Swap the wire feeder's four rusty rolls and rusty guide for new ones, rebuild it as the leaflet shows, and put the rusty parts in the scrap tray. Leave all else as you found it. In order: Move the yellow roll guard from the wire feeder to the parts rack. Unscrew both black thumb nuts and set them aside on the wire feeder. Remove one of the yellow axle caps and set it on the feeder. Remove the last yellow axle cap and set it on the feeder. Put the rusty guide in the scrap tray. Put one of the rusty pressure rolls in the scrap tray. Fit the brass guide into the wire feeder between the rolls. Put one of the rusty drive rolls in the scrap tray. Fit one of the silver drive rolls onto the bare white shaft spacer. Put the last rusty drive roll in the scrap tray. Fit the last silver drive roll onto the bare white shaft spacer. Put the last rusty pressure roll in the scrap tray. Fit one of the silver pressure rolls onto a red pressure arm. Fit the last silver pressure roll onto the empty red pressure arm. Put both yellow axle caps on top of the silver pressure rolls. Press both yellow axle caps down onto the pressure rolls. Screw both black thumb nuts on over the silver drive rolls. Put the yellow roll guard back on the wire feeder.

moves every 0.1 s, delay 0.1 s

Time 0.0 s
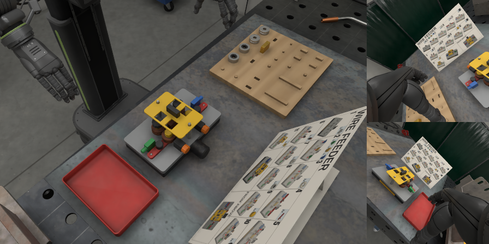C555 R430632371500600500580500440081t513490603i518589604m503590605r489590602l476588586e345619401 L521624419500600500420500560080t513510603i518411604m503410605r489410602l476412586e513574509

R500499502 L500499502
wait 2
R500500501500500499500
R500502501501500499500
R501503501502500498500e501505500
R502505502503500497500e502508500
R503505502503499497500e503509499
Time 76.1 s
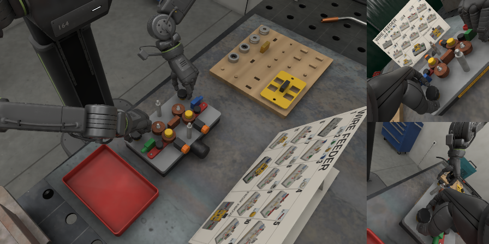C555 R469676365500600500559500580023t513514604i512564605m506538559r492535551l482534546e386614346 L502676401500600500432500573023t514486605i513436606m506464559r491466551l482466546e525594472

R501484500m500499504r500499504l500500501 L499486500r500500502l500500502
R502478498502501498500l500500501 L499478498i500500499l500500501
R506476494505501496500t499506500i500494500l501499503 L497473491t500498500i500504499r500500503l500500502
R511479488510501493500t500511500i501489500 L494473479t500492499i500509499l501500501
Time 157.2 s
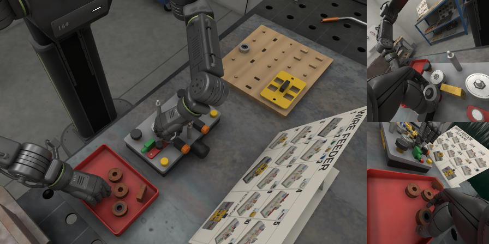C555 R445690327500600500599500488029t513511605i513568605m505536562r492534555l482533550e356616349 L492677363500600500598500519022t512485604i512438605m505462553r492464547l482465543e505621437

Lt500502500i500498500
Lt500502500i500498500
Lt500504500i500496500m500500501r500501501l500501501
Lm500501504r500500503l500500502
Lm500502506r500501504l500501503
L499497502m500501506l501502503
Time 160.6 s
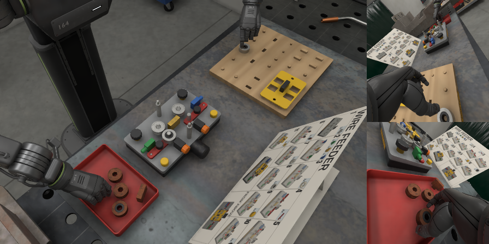C555 R445690327500600500599500488029t513511605i513568605m505536562r492534555l482533550e357616349 L554672457500600500510500599030t512490604i512431605m505464562r492466555l482467550e517616540

L509510515
L503508507
L500505502
hold
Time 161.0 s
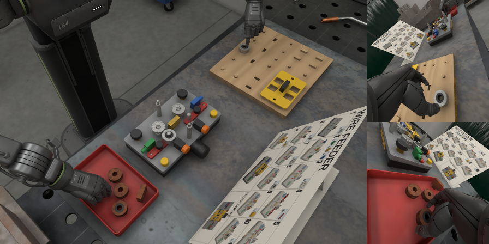C555 R445690327500600500599500488029t513511605i513568605m505536562r492534555l482533550e357616349 L558675462500600500503500600030t512490604i512431605m505464562r492466555l482467550e516617542

hold
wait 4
L499499499
hold
L498499499
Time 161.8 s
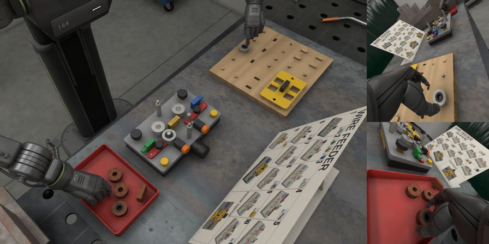C555 R445690327500600500599500488029t513511605i513568605m505536562r492534555l482533550e357616349 L558676462500600500504500600030t512490604i512431605m505464562r492466555l482467550e516617542

hold
hold
hold
L499503501
L499507501
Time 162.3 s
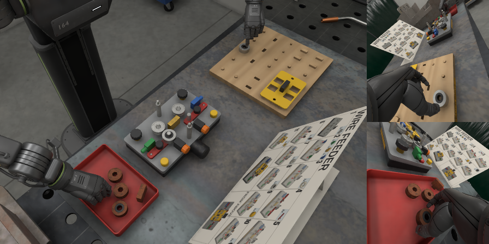C555 R445690327500600500599500488029t513511605i513568605m505536562r492534555l482533550e357616349 L558676462501600500504500600030t512490604i512431605m505464562r492466555l482467550e516617542

L499514501
L499519501501500501500
L499521501
L499520501t500497500i500503500
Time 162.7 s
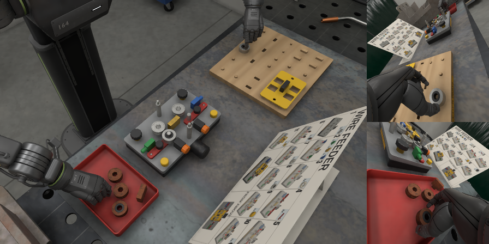C555 R445690327500600500599500488029t513511605i513568605m505536562r492534555l482533550e357616349 L558681462500600501504499600030t512490604i512431605m505464562r492466555l482467550e517617541

L499516500t500495500i500505500
L498512500i500505500
Lt500496500i500505500
L499503501t500501500i500505500
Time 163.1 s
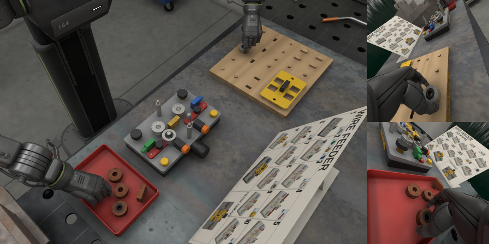C555 R445690327500600500599500488029t513511605i513568605m505536562r492534555l482533550e357616349 L557686462499600501504499600023t512486604i512436605m505464562r492466555l482467550e518618539

Li500503500
Lt501494499i501506499
Lt502486498i502513497m500500498r500500498l500500498
Lt502481496i503518495m500500497
Li502517496r500500497l501500498
Lt501481496i502518495m500500497l501499498
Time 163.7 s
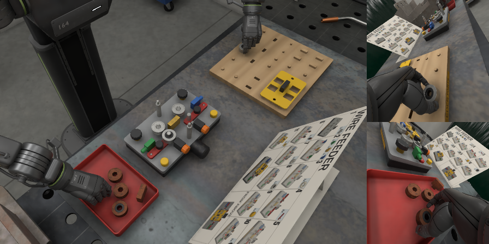C555 R445690327500600500599500488029t513511605i513568605m505536562r492534555l482533550e357616349 L558687462499600501504499600021t513485604i513439605m505463559r492466553l482467548e518618539

L499496500r500500498
L499492500m500500497r500500498l500500498
L499486500
L499482500m500500497r500500498l500500498
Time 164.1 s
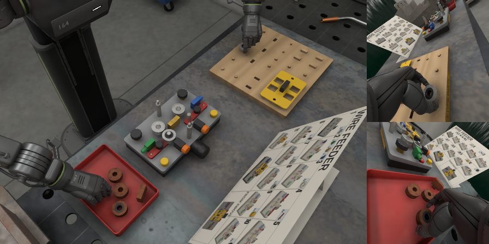C555 R445690327500600500599500488029t513511605i513568605m505536562r492534555l482533550e357616349 L558685462500600501503499600021t512485604i513439605m505463556r492466551l482467546e517618540

L496481497
L492483490t502482496m500500498r500500498l500499498
L486485479
L479486466
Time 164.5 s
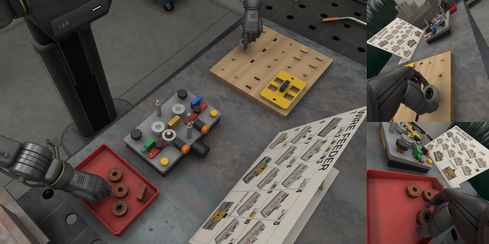C555 R445690327500600500599500488029t513511605i513568605m505536562r492534555l482533550e357616349 L556679459500600501503499600021t512485604i513439605m505463554r492466549l482466544e517617540

L472485454499501500500m500499499r500499499l500499499
L466485446e516489473
L463484442e519486466
L461484440e520482461
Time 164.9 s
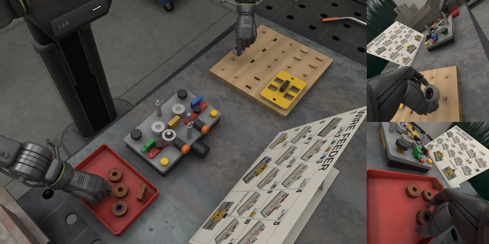C555 R445690327500600500599500488029t513511605i513568605m505536562r492534555l482533550e357615349 L546675443500600501504499600021t513485604i513439605m505462553r492466548l482465543e522614533

L461484439r499499499
L461484439499501499500
L461484439
L461484439499501500500
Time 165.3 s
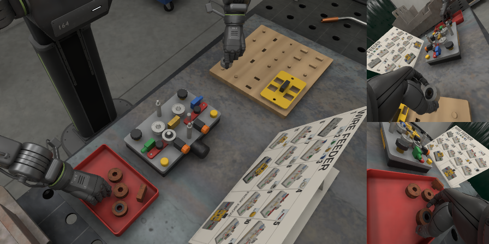C555 R445690327500600500599500488029t513511605i513568605m505536562r492534555l482533550e357616349 L534670423500600501505499600021t513485604i513439605m505462553r491465547l482465543e528608518

L461484439e511481440
L461485440e507482439
L461485440499501500500e502481436
L462485440
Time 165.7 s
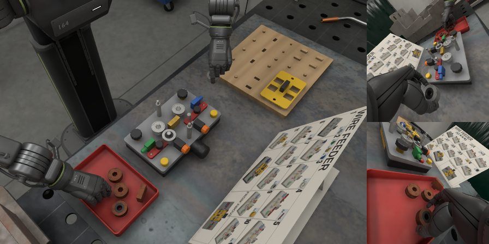C555 R445690327500600500599500488029t513511605i513568605m505536562r492534555l482533550e357616349 L521666404500600501505499600021t513485604i513439605m505462553r491465547l482465543e530602498

L464485443
L467486447
L472490456
L477495464e491496460
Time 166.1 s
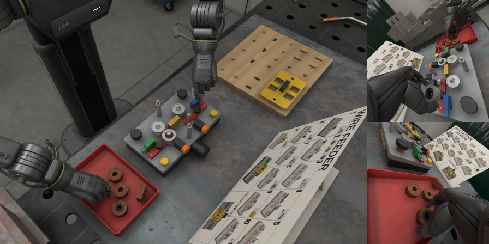C555 R445690327500600500599500488029t513511605i513568605m505536562r492534555l482533550e356616349 L510662386500600500506500600021t513485604i513439605m505462553r491465547l482465543e528599480

L484501475e493499471
L491506486e495501481
L496507495
hold
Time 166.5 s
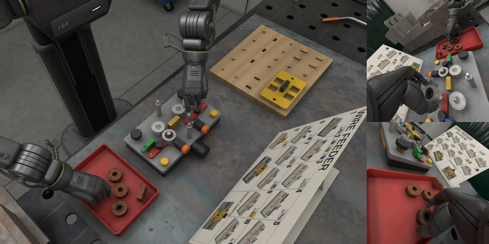C555 R445690327500600500599500488029t513511605i513568605m505536562r492534555l482533550e357616349 L505663379500600500506500600021t513485604i513439605m505462553r491465547l482465543e526598472

hold
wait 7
L500499502
hold
hold
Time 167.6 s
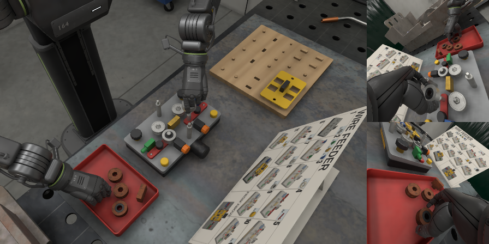C555 R445690327500600500599500488029t513511605i513568605m505536562r492534555l482533550e356616349 L506663379500600500506500600021t513485604i513439605m505462553r491465547l482465543e526599472

L500504502
L500508502
L500514501
L500517501
L500516501
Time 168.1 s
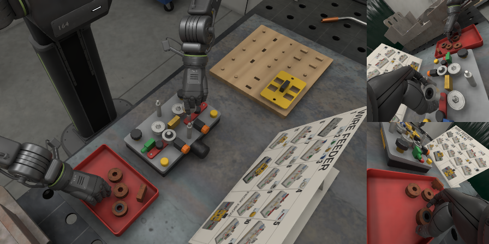C555 R445690327500600500599500488029t513511605i513568605m505536562r492534555l482533550e356616349 L506666379500600500506500600021t513485604i513439605m505462553r491465547l482465543e526601472

L500513501
L500509501
L500508502
hold
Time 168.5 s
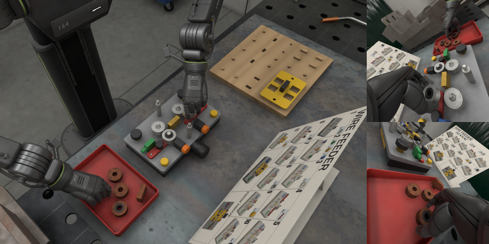C555 R445690327500600500599500488029t513511605i513568605m505536562r492534555l482533550e356616349 L506671379500600500506500600021t513485604i513439605m505462553r491465547l482465543e526603471

hold
hold
hold
hold
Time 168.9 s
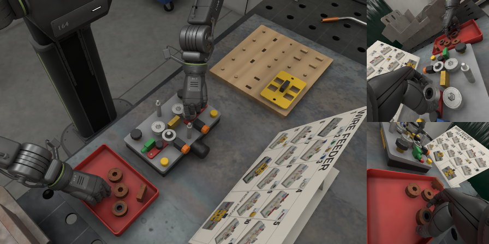C555 R445690327500600500599500488029t513511605i513568605m505536562r492534555l482533550e356616349 L506672379500600500506500600021t513484604i513439605m505462553r491465547l482465543e526603471

L500503501
L499505500
L499509500
L500511500
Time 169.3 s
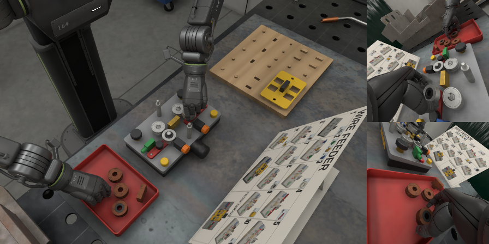C555 R445690327500600500599500488029t513511605i513568605m505536562r492534555l482533550e356616349 L506673379500600500506500600021t513484604i513439605m505462553r491465547l482465543e526604470

L500511500
L500510501t500486497i501513497r500499500
L500507501t500495499i500505499r500499500
L500505501t500501500i500499500r500501500
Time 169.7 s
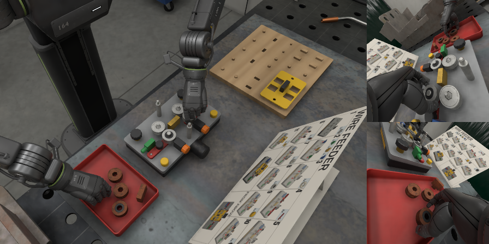C555 R445690327500600500599500488029t513511605i513568605m505536562r492534555l482533550e356616349 L506677378500600500506500600021t513485604i513439605m505462553r491464547l482465543e526606469

Lt500501500i500499500r500501500
Lt500501500i501498500
Lt500502500i500497500
Lt500503500i500496500
Lt500503500
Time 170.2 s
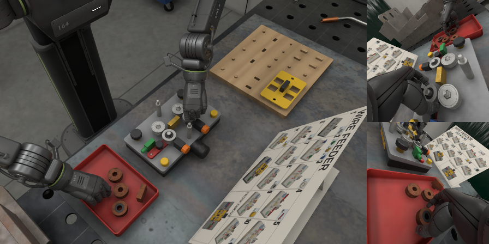C555 R445690327500600500599500488029t513511605i513568605m505536562r492534555l482533550e357616349 L506678378500600500506500600028t513489604i513434605m505462553r491465547l482465543e526607469

Lt500501500i500498500m500501503r500500501l500501502
R500496501 L499497502i500498500m500500505r500501505l500502504
R500492501 L499494502m500500505
R504484503 L499486502m500500505l501501505e499491501
R511476506 L500476501t499500500m500500504r500500502e499487503
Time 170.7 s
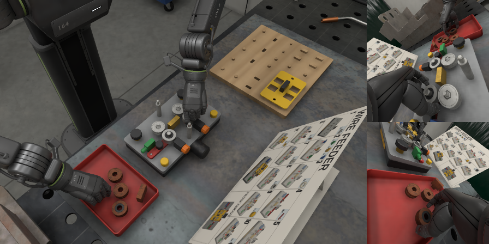C555 R445689327500600500599500488029t513511605i513568605m505536562r492534555l482533550e356615349 L506677378500600500506500600029t513490604i513432605m505463558r491466552l482467546e526606470

R524470512t500505500i500495500 L501469502m500500504r500500502e499484505
R539469518 L504467502m500500502e499484506
R551470523500499500500t500505500i500495500 L511472505500497500500t500494500i500505500r500500502l500500501
R558472526t500504500i500496500 L522481509500492500500r500500502
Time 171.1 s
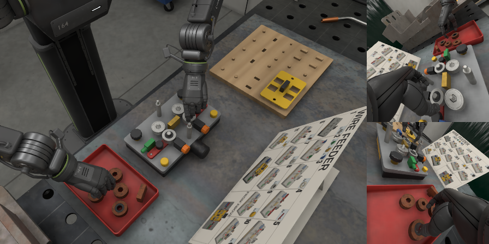C555 R453680330500600500599500488023t513514605i513564605m505536562r492534555l482533550e363611347 L506668379500600500506500600029t512490604i513432605m505463562r492466554l482467549e526600472

R561474527499498499500t500505499i500495499e553484496 L532490512500488500500i500505500
R560475527t500501500i500498500 L538499514500487500500t500499500i500501500
R557477526t500504499i500495499 L537505514500487500500t500496500i500505500
R550480523t500509498i501490498m500500498r500500498l500500498 L532509512500489499500t500499500i500501500
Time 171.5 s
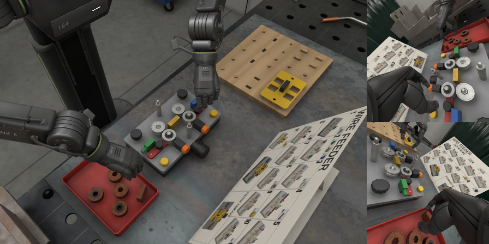C555 R473672338500600500600500490017t513518604i513560605m505536562r492534555l482533550e380606346 L516665382500600500494500600021t513484604i513437605m505463562r492466555l482467550e528600477

R542485520500499500500t500499500i500501500m500500501r500500501l500500501 L522511509500492499500t500497500i500503500
R533492516t500497501m500500501r500500501l500500501 L512511505t501490498i501510498m500500498r500500498l500500498
R524498511r500500501l500500501 L504508503500498500500t500497500i500503500m500501500r500500499l501500500
R513504507 Lt500502500i500497500m500500501r500500501
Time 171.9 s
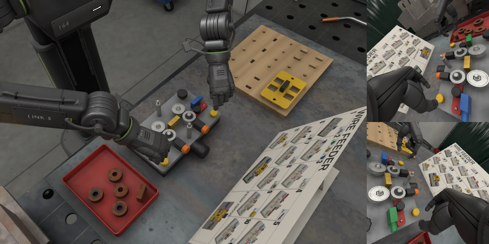C555 R487667344499600500600501491016t513519604i513559605m505536563r492534556l482533550e392605347 L524668384500600500485500599011t513478604i513445604m505463561r492466555l482467549e528602479

R505505503 L499501501t499505501i499494501r500500501l500500501
R501504502
hold
hold
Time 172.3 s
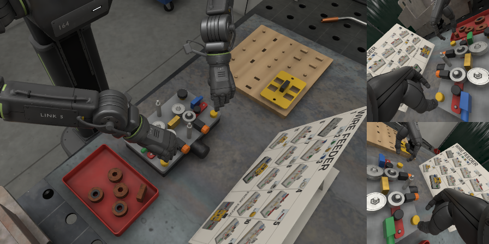C555 R489669345500600500600500491018t513518605i513561605m505536563r492534556l482533550e393606347 L524669384500600500485500599017t513482604i513439605m505463562r492466555l482467550e528602479

hold
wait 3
R498499500e502497501
L498500500
hold
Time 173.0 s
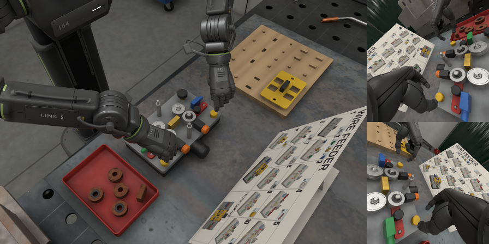C555 R489669345500600500600500491018t513518605i513561605m505536563r492534556l482533550e394605348 L524669384500600500485500599018t513482604i513439605m505463562r492466555l482467550e528602479

hold
L499499501
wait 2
R499503501 L500503501
R499507501 L500507500e499500495
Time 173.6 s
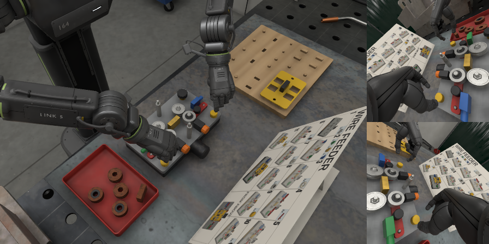C555 R489669345500600500600500491018t513518605i513561605m505536563r492534556l482533550e394605348 L524669384500600500485500599018t513482604i513439605m505463562r492466555l482467550e528602479

R499514501 L500514500e499503492
R499519501 L500518499e500508493
R499522501 L500521500e500510493
R499521501t500504500i500498500 L499520500t500496500i500502500e500511493
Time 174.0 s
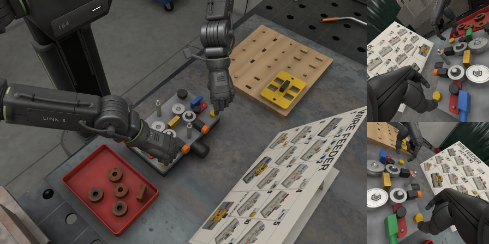C555 R489674345500600500600500491018t513518605i513561605m505536563r492534556l482533550e395607347 L524674384500600500485500599018t513482604i513439605m505463562r492466555l482467550e528604477

R500517501t500506500i500496500 L499516501t500494500i500505500e500510494
R499511501t500506500 L499511501
R499506501t500505500i500496500 L499507501t500495500i500505500
Rt500504500i500496500 Lt500496500i500505500
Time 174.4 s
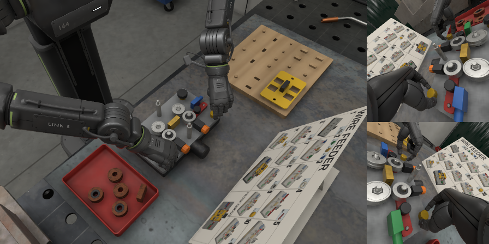C555 R489679345500600500600500491010t513524605i513557605m505536563r492534556l482533550e395609347 L524679384500600500485500599010t513476605i513444605m505463562r492466555l482467550e528606476

Rt500501500i499500500 Lt500500499i500501500
Rt501506498i501494498m500500499r500500499l500500499 Lt501494498i501506498m500500499r500500499l500500499
Rt501512496i502488496m500500497r500500497l500500498 Lt501488496i502512496m500500497r500500497l501500498
Rt501516494i502484495l501500498 Lt502484495i503516495
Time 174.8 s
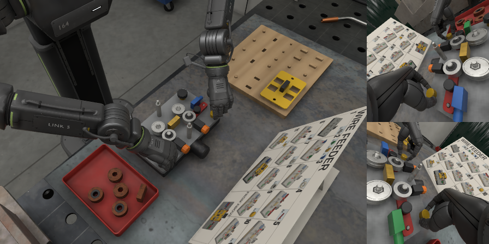C555 R489679345500600500600500491008t513526604i513556605m506536561r492534554l482533549e395610347 L524679383500600500485500599008t513475604i513446605m505463561r492466554l482467549e528607476

Rt501515495m500500497l501500498 Lm500500497l501499498
Rm500500497r500500498l501501498 Lm500500497r500500498l501500498
R499497501r500500498 L499497501r500500498
R499492501m500500497r500500498l500500498 L499492501m500500497r500500498l500500498
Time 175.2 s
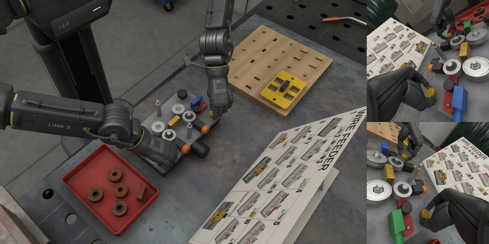C555 R489679345500600500600500491007t513526604i513555605m506536558r492534552l483534547e395610347 L524679383500600500485500599008t513475604i514446605m505463558r492466552l483467547e528606476

R500484502 L498484501
R500475504m500500497r500500498l500500498 L497475501m500500498r500500498l500500498
R501469512 L489469498m500500498r500500498l500500498
R502466524500499499500 L476466495500499500500
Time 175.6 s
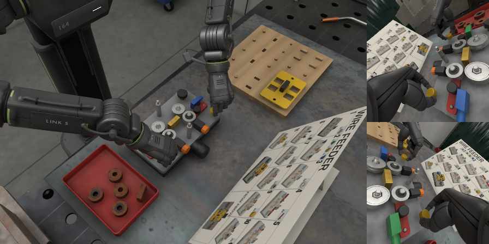C555 R489673346500600500600500491007t513526604i513555605m506537554r492534550l482533545e394607348 L523673383500600500485500599008t513475604i514446605m506463555r492466549l482467545e528604477

R503469535m500501498r500501498l500501499 L465469492e493480488
R504475541500498500500 L459475490501498500500m500499498r500499499l500499499e491480483
R504483540 L461483490
R503492535500498500500 L467491492
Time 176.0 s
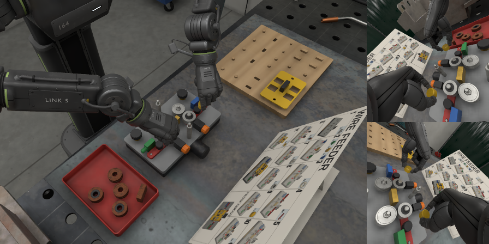C555 R491664357500600500600500492007t513526604i513555605m506537553r492535548l482534544e395601349 L512664380500600500483500599008t513475604i514446605m506462553r492466548l482466543e526597473

R503498525r499501499l500501499 L476499495500499500500
R501504515e506498502 L486504497r500499499l500499500
R500505508 L493506499
hold
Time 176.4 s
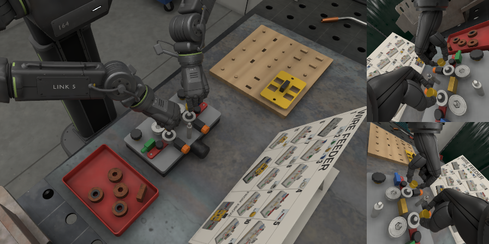C555 R492665363501600500600499494007t513526604i513555605m506538553r491535547l482535543e398599350 L506665379500600500482500598008t513475604i514446605m506462552r492465547l482465543e525597470

R499502502
hold
hold
Lt503485496r499499500
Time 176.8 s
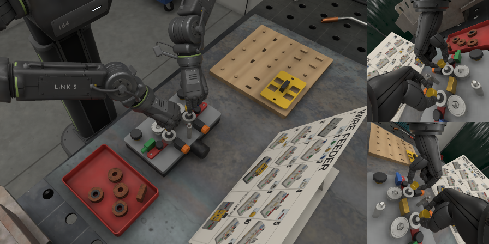C555 R492665363501600500600499494007t513526604i513555605m506538553r491535547l482535543e398600350 L506665379500600500482500598008t513475604i514446605m506462552r492465547l482465543e525597470

hold
hold
hold
R499503501 L499503501
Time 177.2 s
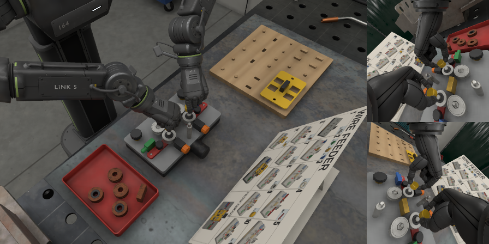C555 R492665363501600500600499494007t513526604i513555605m506538553r491535547l482535543e398600350 L506665379500600500482500598008t514475604i514446605m506462552r491464547l482465543e525597470

R499507500 L499507501
R499511500 L500511501
R499513500 L500513501
R499512501 L500512501
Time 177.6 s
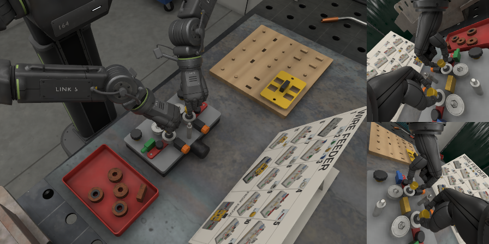C555 R492668363501600500600499494007t513526604i513555605m506538553r491535547l482535543e398601349 L506668379500600500482500598008t514475604i514446605m506462552r491464547l482465543e525599469

R499510501 L500511501
R499508501 L500509501
R499507501 L499507501
hold
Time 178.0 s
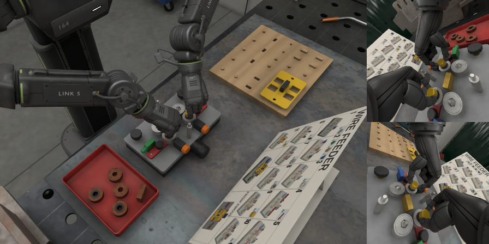C555 R492672363501600500600499494007t513526604i513555605m506538553r491535547l482535543e399603349 L506672379500600500482500598008t514475604i514446605m506462552r491464547l482465543e525601469

hold
hold
hold
hold
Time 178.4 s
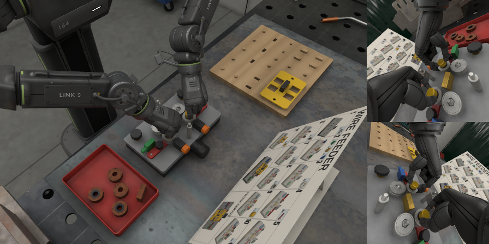C555 R492672363501600500600499494007t513526604i513555605m506538553r491535547l482535543e399603349 L506672379500600500482500598008t514475604i514446605m506462552r491464547l482465543e525601469

R499500501 L500501501
R499501501t500511497i502489497r500501500 Lt501489496i500511496
R499502501t500504499i501496499r500501500 L500502501t500496499i500504499
R500502501t500499500i500501500r500499500 L499502500t500501500i501500500
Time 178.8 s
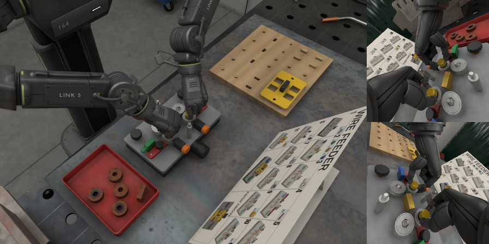C555 R491673363501600500600499494008t512526604i513556605m506538553r491536547l482535543e399604349 L506673379500600500482500598009t514475604i513446605m506462552r491464547l482465543e525602469

Ri500501500r500499500 Lt500501500i501499500
Rt501498500i500502500 Lt500502500i501498500
R499500501t501498500i500502500 Lt500502500i500497500
Rt500498500 Lt500503500i500497500
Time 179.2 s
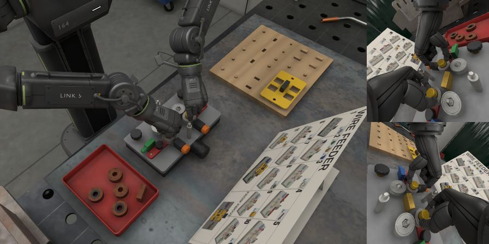C555 R492673363501600500600499494012t513523604i513558605m506538553r491535547l482535543e399604349 L506673379500600500482500598012t514478604i514443605m506462552r491464547l482465543e525602468

Ri499500500
Rt500497500i500499500m500499504r500499502l500499501 Lt500502500m500501503r500500501l500501502
R499497501t500497500i500500501m500500505r500499505l501498504 L499497502t499501500i499499500m500501505r500500503l500501503
R499493501i500501500m500500505l500499503 L499493502t499501500r500501503l500501502
R498488501i500501500m500500505l500499505 L499489502m500500505r500502506l501502503
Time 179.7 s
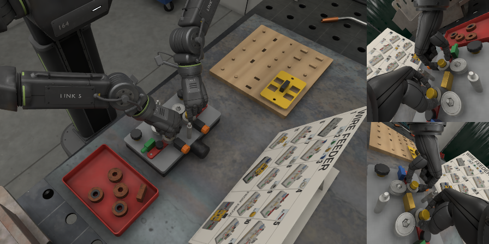C555 R492673363501600500600499494015t513520604i512559605m506537557r492534550l482534545e399604349 L506673379500600500482500598015t513480604i514441605m506463556r491464549l481466545e525602468

R497485501t500499500m500500502r500500502 L499485503m500500505l501501503e499490503
R493485501m500500502l501499503 L499485507e500491506
R487490500m499500502r500500502 L498489514m500500503r500500502e502493511
R484497500 L497496517l500500502e503497512
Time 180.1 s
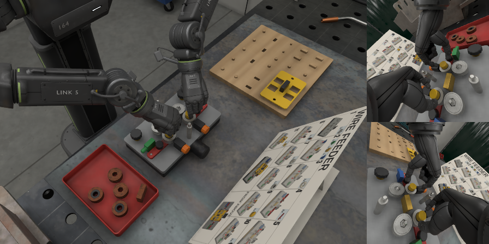C555 R490669363501600500600499494016t513519604i512559605m506537560r492534553l482533549e396601349 L506669380500600500482500598016t513481604i513441605m506463561r491466554l482467548e525599471

R487502500m500500502r500500502l500500501 L497503515e503501509
R492504501 L498507509e502503504
Rm500500501 L499509505
L500508503
